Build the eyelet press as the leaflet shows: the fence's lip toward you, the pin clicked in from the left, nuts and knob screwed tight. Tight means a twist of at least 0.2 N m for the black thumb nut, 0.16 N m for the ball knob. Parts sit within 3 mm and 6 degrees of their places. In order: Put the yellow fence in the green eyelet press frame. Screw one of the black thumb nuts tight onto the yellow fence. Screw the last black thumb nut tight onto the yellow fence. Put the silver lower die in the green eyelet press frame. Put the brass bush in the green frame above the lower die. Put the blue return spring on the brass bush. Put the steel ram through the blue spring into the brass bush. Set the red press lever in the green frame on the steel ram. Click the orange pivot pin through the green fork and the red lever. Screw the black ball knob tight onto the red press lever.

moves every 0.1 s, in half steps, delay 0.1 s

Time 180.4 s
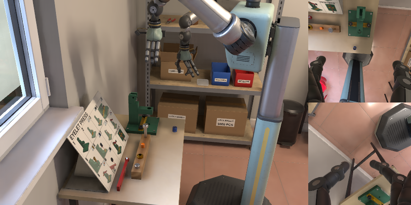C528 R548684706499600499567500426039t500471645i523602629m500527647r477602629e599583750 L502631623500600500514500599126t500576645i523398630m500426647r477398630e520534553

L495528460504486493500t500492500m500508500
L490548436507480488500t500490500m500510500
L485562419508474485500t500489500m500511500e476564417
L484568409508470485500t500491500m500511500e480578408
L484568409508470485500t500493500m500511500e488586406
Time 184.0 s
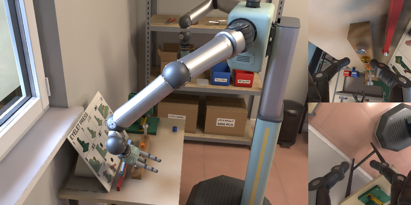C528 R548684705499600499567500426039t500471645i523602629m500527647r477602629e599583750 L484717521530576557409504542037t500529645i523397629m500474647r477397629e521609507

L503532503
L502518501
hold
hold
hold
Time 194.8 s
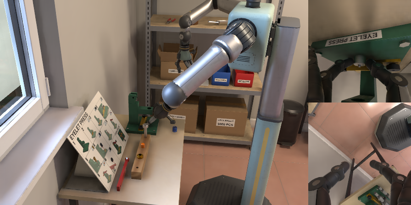C528 R548684706499600499567500426039t500471645i523602629m500527647r477602629e599584750 L499727623446578532450501413023t500521645i523410639m500480647r477397628e522636527

Lt500510500i500486488m500493500r500500501
Lt500509500i500489491
Lt500507500i500495496
Li500496496
hold
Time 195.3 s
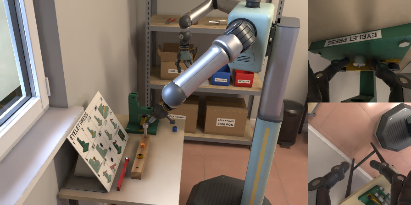C528 R548684706499600499567500426039t500471645i523602629m500527647r477602629e599584750 L499727623446578532450501413039t500531645i523400631m500474647r477397629e522636527

Lt500502500
Lt500499500m500502499
Lt500495499i500498498m500507498r500502502
Lt500492499i500501501m500512497r500506505
L505496496t500492499i500504503m500512497r500506505
L516490491t500500501i500497497m500494502r500499499
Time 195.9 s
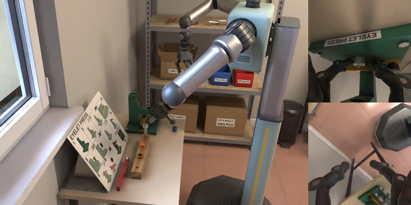C528 R548684706499600499567500426039t500471645i523602629m500527647r477602629e599584750 L499727623446578532450501413026t500526644i523403634m500482645r477401633e522636527

L528482482i500495496m500490502
L537476475i500493494m500489502
L539478476498502501500m500495500
L530482481m500499500r500499499e497486490
L518490489500500500500
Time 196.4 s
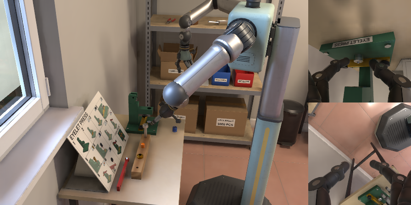C528 R548684706499600499567500426039t500471645i523602629m500527647r477602629e599583750 L507722618446578532449500414037t500528645i523398630m500473646r477398630e523633522

L507496496
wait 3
Lt500503501m500498501
Lt500514504m500487504
Lt500528504m500470503
Lt500541500m500463500
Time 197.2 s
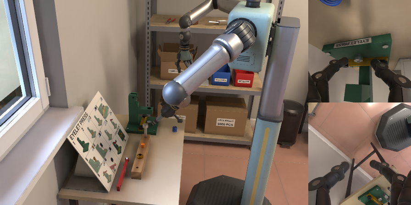C528 R548684706499600499567500426039t500471645i523602629m500527647r477602629e599583750 L508722617446578532450500414058t500538648i523398629m500462650r477398629e522633522

Lt500536498m500465497
Lt500525496m500477496
hold
Lt500507498
Lt500504498
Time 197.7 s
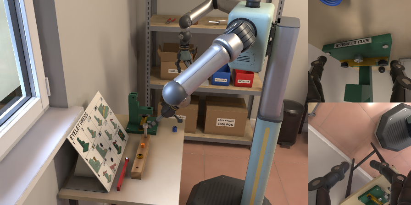C528 R548684706499600499567500426039t500471645i523602629m500527647r477602629e599583750 L508722617446578532450500414126t500573646i523398629m500427647r477398629e522633522

L505496488498504499500t500499499m500503500
L508490471493508496500t500494499m500507500
L510482447488514493500t500491499m500510500
L514474425483520490500t500490500m500511500
L516470410478524490500t500490500m500511500
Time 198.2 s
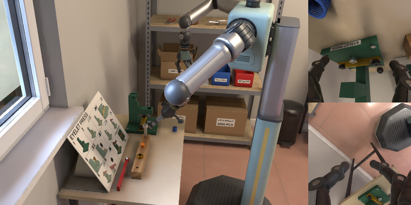C528 R548684706499600499567500426039t500471645i523602629m500527647r477602629e599583750 L510718607453583529441495419112t500566645i523398629m500437647r477398629e525626511

L519468405478526488500t500492500m500511500e516432439
L516470404477528486500t500493500m500511500
L513472401475528484500t500494500m500511500
L503478401475528484500t500494499m500511498
L485486404477530484500t500493500m500511494
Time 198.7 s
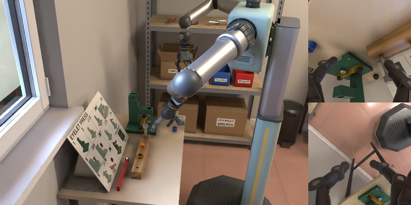C528 R548684706499600499567500426039t500471645i523602629m500527647r477602629e599584750 L513711581470593521421488440086t500556646i523398629m500453647r477398629e532608496

L467498405478532481500t500492499m500511489
L452508412482530480500t500491500m500511487
L443512418484530482500t500491497m500510489
L440514419484530482500t500491494m500504494
L440514421484530482500t500491491m500503497
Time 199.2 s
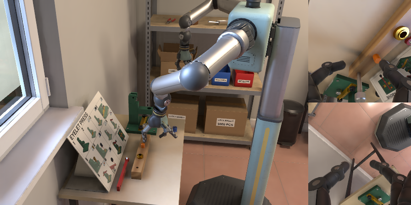C528 R548684705499600499567500426039t500471645i523602629m500527647r477602629e599584750 L501713556492599510405495468058t500545643i523398629m500469632r477398629e535602492

L441514425485528484500t500491488e470502525
L452512435488524487500t500490488e470498525
L466508454491518490500t500493496m500503499e477504521
L481504470492510494500t500498504i500504503m500508498r500504503e482508518
Lt500504502i500500499m500500501r500499500
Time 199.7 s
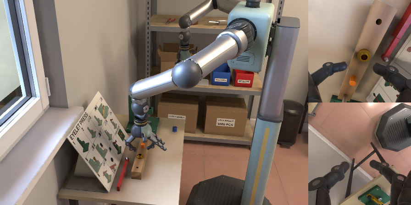C528 R548684705499600499567500426039t500471645i523602629m500527647r477602629e599583750 L489717541505600501401505487042t500532632i523398630m500472630r477398630e529602497

Lt500500497i500499499m500498501r500499499
Lt500500497m500498500r500498498
Lt500497496m500498500r500499499
hold
hold
L501498502
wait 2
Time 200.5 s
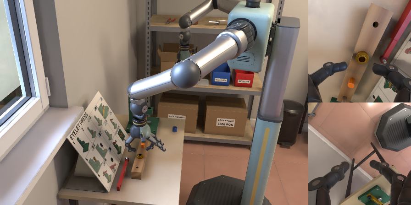C528 R548684705499600499567500426039t500471645i523602629m500527647r477602629e599583750 L488717541504600500401504487043t500531629i523397629m500471631r477398629e529602497

hold
L498508501
L496520501
L499528502
L500528500
L500526500
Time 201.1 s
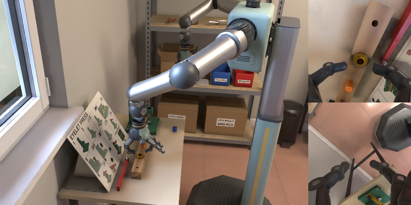C528 R548684705499600499567500426039t500471645i523602629m500527647r477602629e599583750 L488722541505600500401504487043t500531629i523397629m500471631r477398629e527605499

L502520499
L504510499
hold
L501498502
hold
Lt500497500m500502500
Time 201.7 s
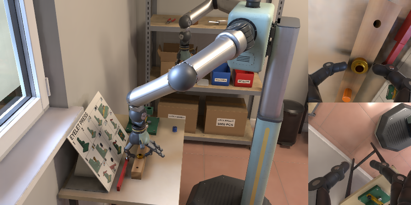C528 R548684705499600499567500426039t500471645i523602629m500527647r477602629e599583750 L487725541504600500401504487043t500531629i523397629m500471631r477398629e526606500

Lt500493500m500505500
Lt500494500
Lt500495500m500505500
Lt500497500m500505500
Lm500505500
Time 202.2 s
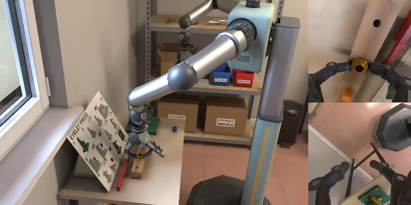C528 R548684705499600499567500426039t500471645i523602629m500527647r477602629e599583750 L487725541504600500401504487031t500525629i523397629m500477630r477398629e526606500

Lt500498500m500505500
Lt500497500m500502500
L502498499t500496500m500499500
Lt500501500m500501500
Lt500499498i500502502m500506497r500502502
Lt500496497i500506505m500512495r500504504
Lt500493496m500514493r500506505
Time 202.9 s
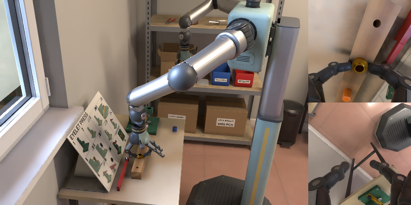C528 R548684705499600499567500426039t500471645i523602629m500527647r477602629e599583750 L487725541504600500401504487026t500524629i523398629m500480630r477398630e526606500

Li500506505m500512495r500506505
Lt500492497i500506505m500512495r500506505
Li500506505r500506505
Li500507505r500507505
L502496499t500493497i500507504
